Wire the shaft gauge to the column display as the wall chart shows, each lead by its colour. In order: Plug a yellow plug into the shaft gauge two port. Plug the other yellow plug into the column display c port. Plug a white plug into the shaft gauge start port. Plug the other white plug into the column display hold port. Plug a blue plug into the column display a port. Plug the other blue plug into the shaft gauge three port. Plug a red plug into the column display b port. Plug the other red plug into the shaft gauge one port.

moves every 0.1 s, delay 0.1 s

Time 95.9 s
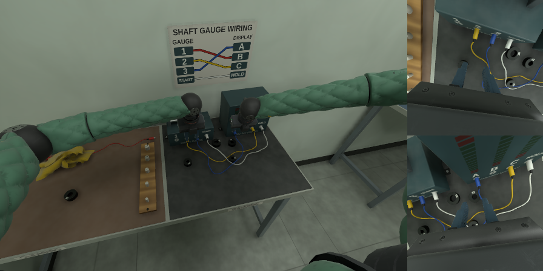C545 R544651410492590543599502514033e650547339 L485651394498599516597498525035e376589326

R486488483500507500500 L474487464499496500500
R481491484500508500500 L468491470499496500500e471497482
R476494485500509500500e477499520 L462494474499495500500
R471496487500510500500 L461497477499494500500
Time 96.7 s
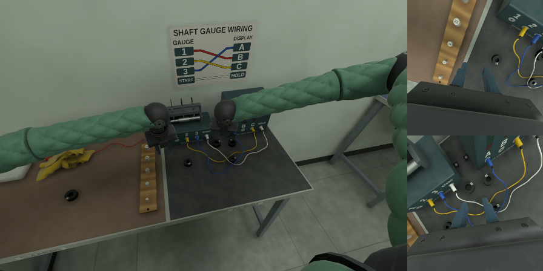C545 R524646397505590543599501487033e635548352 L458646371496599515592498539035e349587306

R458495490500514500500 L459497478499494500500e471495470
R458497491500515500500 L461497478500494500500
R457499491500515500500 L462495477500493500500
R456499492500515500500e443508523 L462495476500493500500
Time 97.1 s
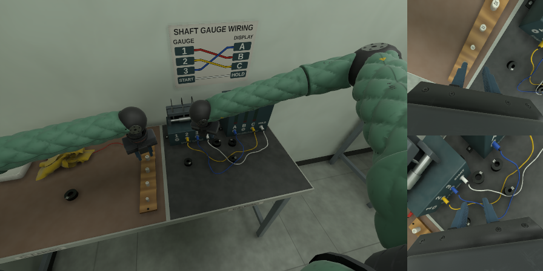C545 R506644393514590541594501465033e616549363 L440644362495599514588498548035e335584291

R457498492500515500500 L462496475500493501500
R459497493500515500500 L461498476500493501500
R462498494500514500500 L460499478499494500500e478491463
R464497496500514500500 L461498479499494500500
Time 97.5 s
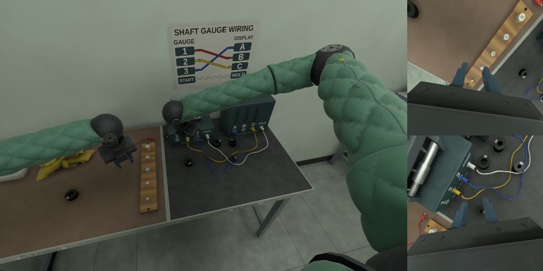C545 R485645390524590536582501443033e594552371 L421644350493599513582498558035e324581274

R465498498500514500500 L462498478500493500500
R466498499500513500500 L461499478500493500500
R467499501501513500500 L458498478500493501500e484488459
R469499505501512500500 L460499480500493501500
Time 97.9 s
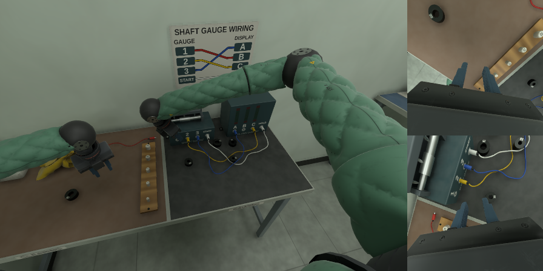C545 R471644390531590530570500428033e575555375 L406644342492599512576498565035e315576255

R470501509500512500500 L462500481500493500500
R470504514500512501500 L462501482500493500500
R469505517500512501500 L462501485500493500500
R467506519501512500500 L461501487500493500500
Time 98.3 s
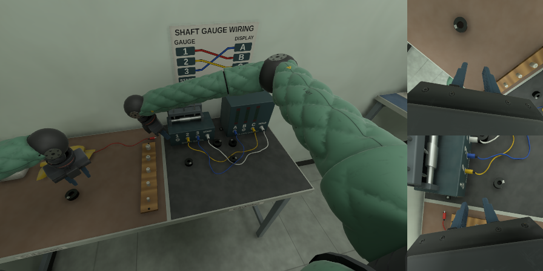C545 R455646395536590523553501415033e560560376 L386644334490599511568498573035e310571237

R467508519501512500500 L460502487500493501500
R469509520500511501500 L459502486500493501500
R471511522500510501503 L458502485500493500500
R474514523501509500500 L459503485500493500500
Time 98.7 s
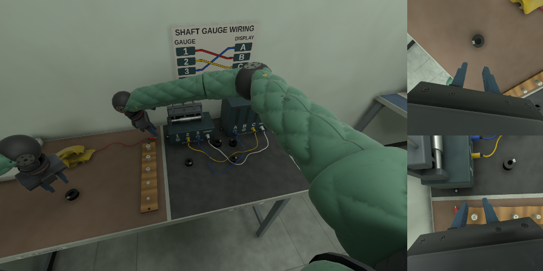C545 R440650405540590516537500407033e543565374 L368646328489599510560498580035e308566221

R477517525501508500500 L460505485500493500500
R481523527501507501495 L462507486500494500500
R486529526501505501494 L467508487500494501500
R492530522501503500500 L474509489500495501500
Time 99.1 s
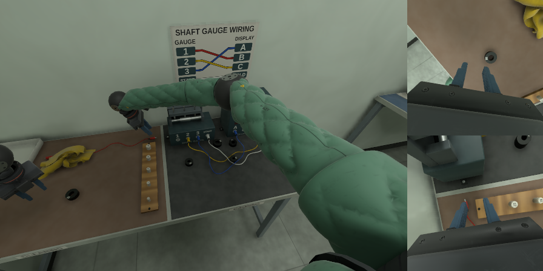C545 R430660416542590511525500403033e526572370 L351650322489599509551498586035e308561208

R496528517501502500500 L481508492500496500500
R498521512 L488506495
R500516507 L493503496500499500500
R502507503 L497500498
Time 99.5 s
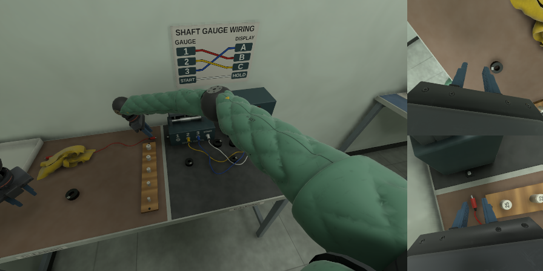C545 R427671423543590510522500402030e515580365 L343653319488599508547498588035e308560202

hold
L501498499
R501498499
hold
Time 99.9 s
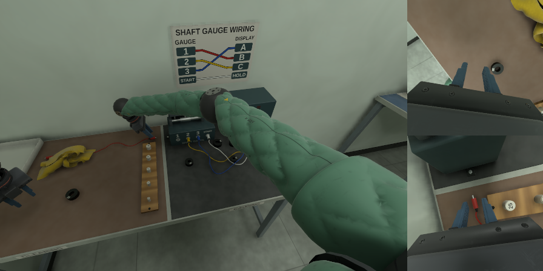C545 R427673424542590510522501403030e514581364 L342654319488599508547498588035e308559202

hold
R502498499 L502498500
R503498500 L503498500
hold
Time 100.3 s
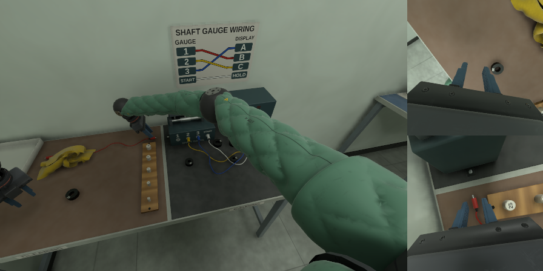C545 R427672424542590510522501403030e514581364 L342654319488599508547498588035e308559202

hold
R502498498
hold
hold
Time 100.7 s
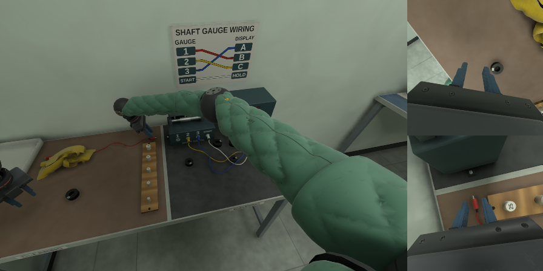C545 R428672424542590510522501403030e515581365 L342654319488599508547498588035e308560202

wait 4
R501500499500500500503
R500502499
R500505499500499500500
R501507499500498500493
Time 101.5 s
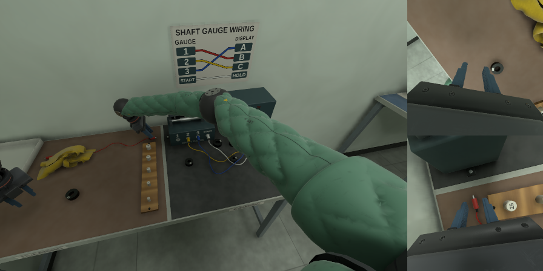C545 R427673424542590510522501403033e514582364 L342654319488599508547498588035e308560202

R502509500
R501510500500498500500
R500510500
R499508499
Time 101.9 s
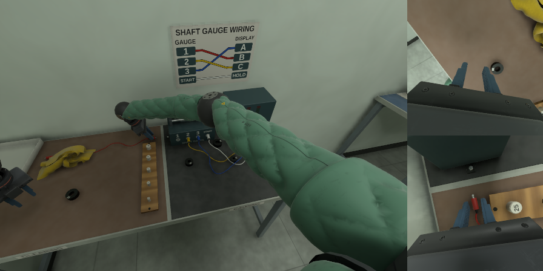C545 R427678424542590511525500403026e512584363 L342654319488599508547498588035e308560202

R500505499501499500500
R501503498
R501501498500499501503
hold
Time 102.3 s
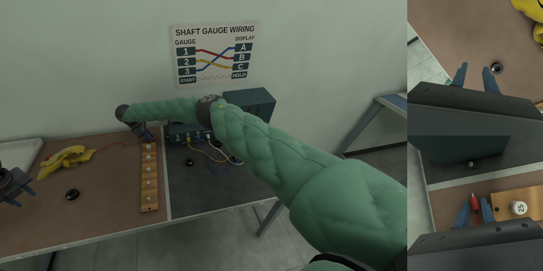C545 R427681424542590512526501404026e511586362 L343654319488599508547498588035e308560202

R502499499500500500497
hold
hold
hold
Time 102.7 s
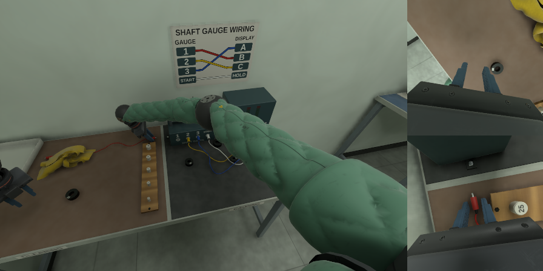C545 R427682425542590512527501404025e510586362 L342654319488599508547498588035e308560202

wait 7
R501498498500500500475
hold
R502498499
hold
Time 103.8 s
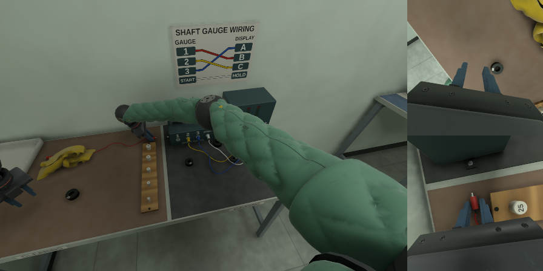C545 R426682424542590512527501404013e510586362 L343654319488599508547498588035e308560202

hold
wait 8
R502496499
R503493499
R504490499
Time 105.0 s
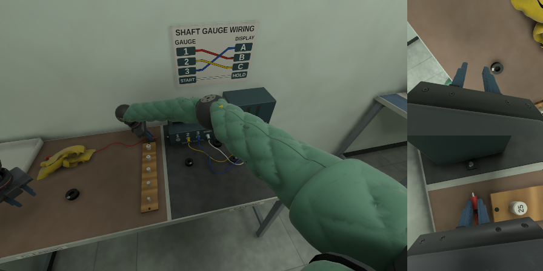C545 R427681425542590512527501404012e511586362 L343654319488599508547498588035e308560202

R504489498
R505486498500501501500
R507483498
R508483498
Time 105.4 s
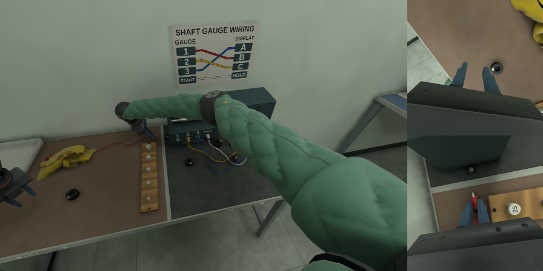C545 R428676424542590512526501403012e514583364 L343654319488599508547498588035e308560202

R508485496499501500500
R509486495
R509486494500501500500
R508488493500502500500
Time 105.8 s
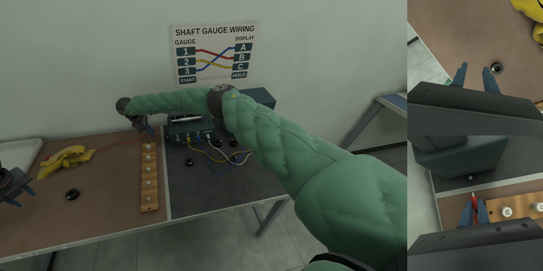C545 R431670423541590511525501403012e520579367 L342654319488599508547498588035e308560202

R509488493
R510488492500501500500
R511488491500501500500
R512488490500502500500
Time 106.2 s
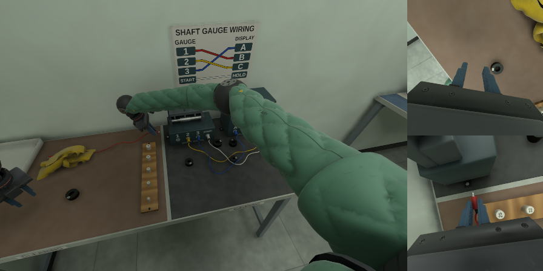C545 R435666420542590511523501403012e526576369 L342654319488599508547498588035e308559202

R511489489500502500500
R511491490500502500500
R511493490
R512494491499502500500
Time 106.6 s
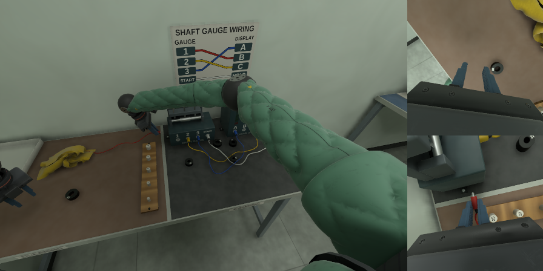C545 R438662416542590510521501402012e532574371 L342654319488599508547498588035e308559202

R511494492
R508495493500501500500
R506497494
hold
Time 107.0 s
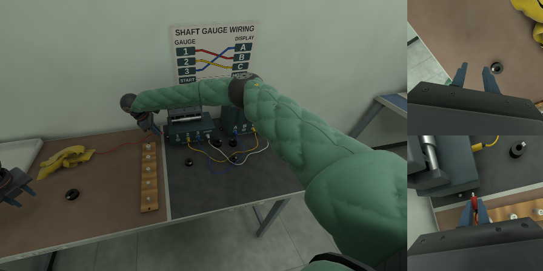C545 R442660413542590509519501402012e538573373 L342654319488599508547498588035e308559202

hold
R501498499
hold
hold
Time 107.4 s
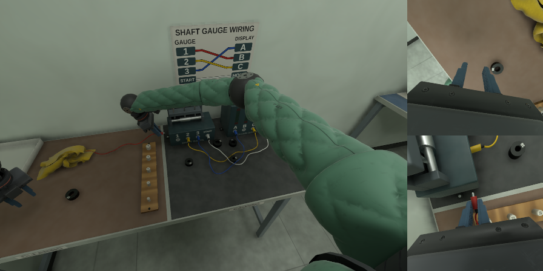C545 R443660413542590509519501402012e538573373 L342654319488599508547498588035e308559202

hold
hold
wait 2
R502497498
R504496497
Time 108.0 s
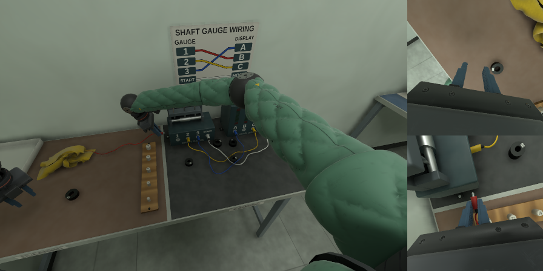C545 R443660412542590509519501402012e538572373 L342654319488599508547498588035e308559202

R506494496500501500500
R508493495
R509493495500501500500
R509493494
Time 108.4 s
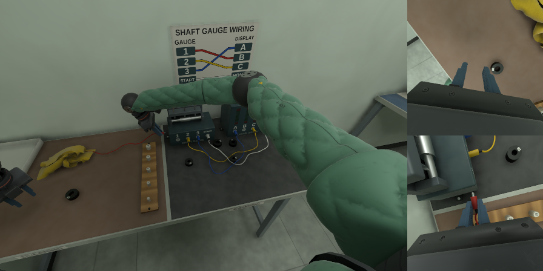C545 R445658411542590508518501402012e541571373 L342654319488599508547498588035e308559202

R510492494500501500500
R510492494
R510492494500501499500
R510492493
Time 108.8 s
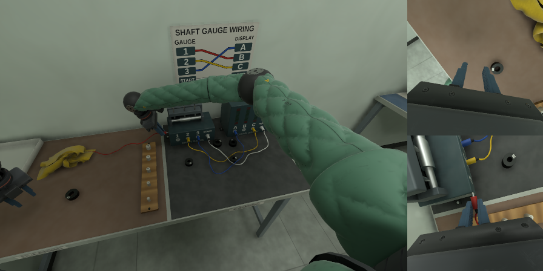C545 R448656409542590508517501401012e546570374 L342654319488599508547498588035e308559202

R510492492500501500500
R510491492
R511491493500501500500
R510492494500502500500
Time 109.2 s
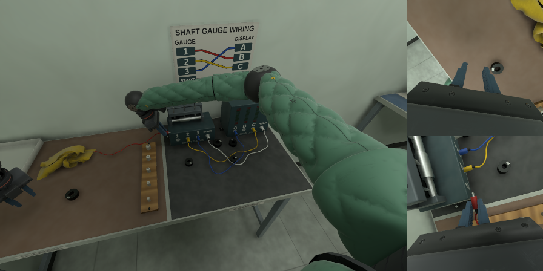C545 R452652406543590508516501401012e550568375 L342654319488599508547498588035e308560202

R508493494
R508493493
R508492493500501500500
R507493493
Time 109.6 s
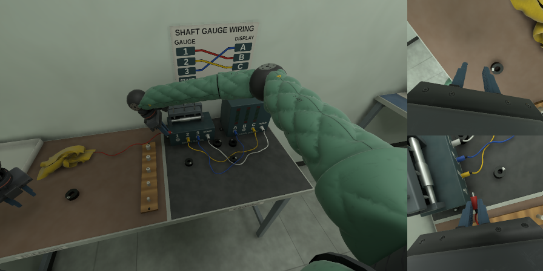C545 R456650403543590507514501401012e554567375 L342654319488599508547498588035e308559202

R505494495
R504496497
R503497498
hold
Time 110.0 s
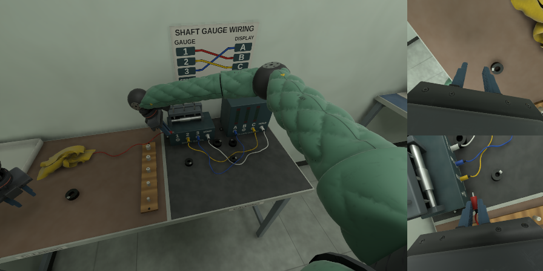C545 R457648402543590507513501401012e557566376 L342654319488599508547498588035e308560202

hold
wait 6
R504498497
R506497495
R510496493
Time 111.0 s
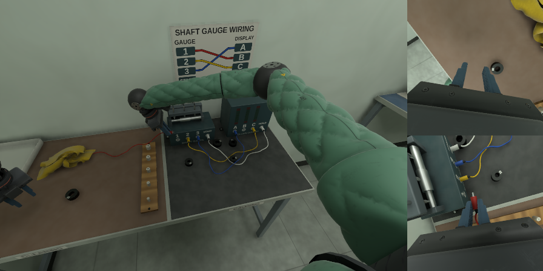C545 R458648401543590507513501401012e557565376 L342654319488599508547498588035e308560202

R512495492
R513495490
R514494489
R516494488
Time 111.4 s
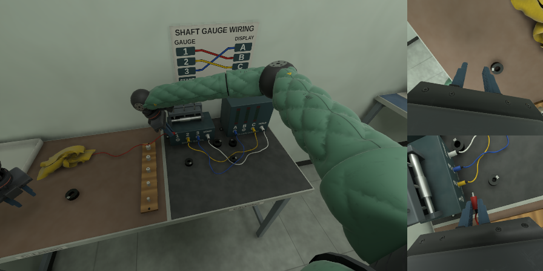C545 R462647398543590507514501401012e562564376 L342654319488599508547498588035e308559202

R516495487499499500500
R516495488
R516494488
R517493487
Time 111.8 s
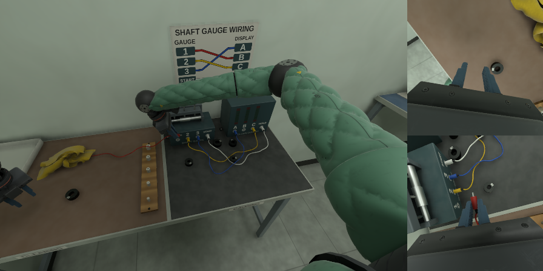C545 R468645393543590507514501401012e569563376 L342654319488599508547498588035e308560202

R517494488
R517494488500499500500
R517494488e507490500
R516494488e503481501
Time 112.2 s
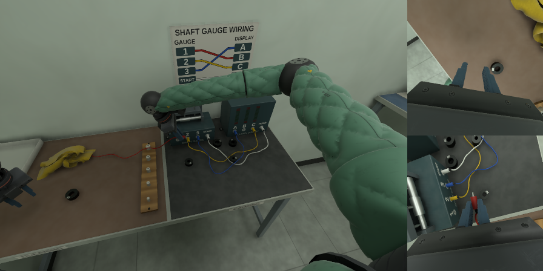C545 R475643388543590507515501401012e577562375 L342654319488599508547498588035e307560202

R516494488 Le499501508
R516494488
R516494489
R517494489500499500500
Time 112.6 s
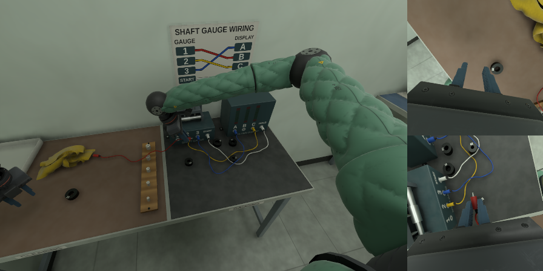C545 R481641384543590507516501401012e582555375 L342653320488599508547498588035e307558202

R516493490
R516494489
R516495489
R516495489
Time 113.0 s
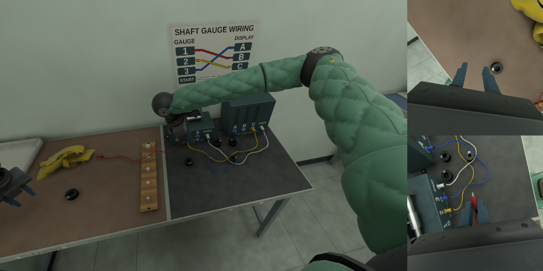C545 R488638379543590508516501401012e589554373 L342653320488599508547498588035e307559202

R516495489
R515495488500499500500
R515495487
R515495488
